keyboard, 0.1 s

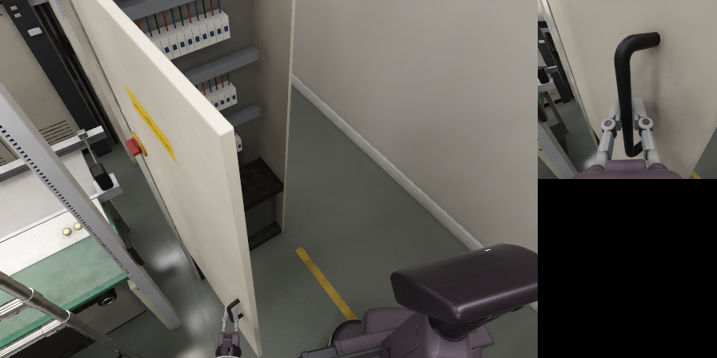R -117 1052 295, 0 0 100, 100 0 0, 11. Camera 2124, -1 81 59, 100 1 0

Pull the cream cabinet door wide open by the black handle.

> a2 s1 x11
